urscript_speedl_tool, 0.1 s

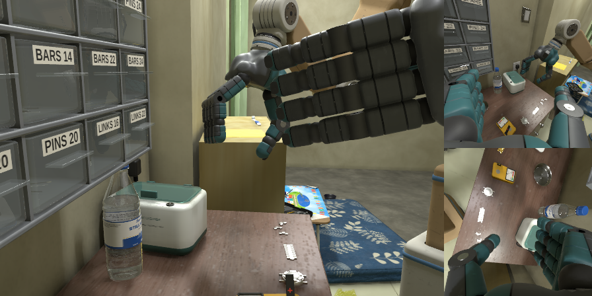R 36 134 731, -28 92 -27, -93 -33 -17, 79, tips 0 -54 180, 43 51 184, 14 51 184, -14 51 184, -43 51 184. L 146 18 465, -64 24 73, 73 -10 68, 156, tips 0 97 180, 43 -93 183, 14 -93 183, -14 -93 183, -43 -93 183. Camera 361, 0 20 98, 100 0 0

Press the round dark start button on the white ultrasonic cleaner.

speedl(in_tool([-0.012, -0.030, -0.014, -0.18, -0.14, -0.11]), a=5) # right
rq_move(125) # right
set_thumb([0.000, 0.000, 0.000]) # right
set_index([0.000, 0.000, 0.000]) # right
set_middle([0.000, 0.000, 0.000]) # right
set_ring([0.000, 0.000, 0.000]) # right
set_little([0.000, 0.000, 0.000]) # right
speedl(in_tool([-0.002, -0.001, -0.005, 0.00, 0.00, 0.00]), a=5) # left
rq_move(0) # left
set_thumb([0.000, 0.000, 0.000]) # left
set_index([0.000, 0.000, 0.000]) # left
set_middle([0.000, 0.000, 0.000]) # left
set_ring([0.000, 0.000, 0.000]) # left
set_little([0.000, 0.000, 0.000]) # left
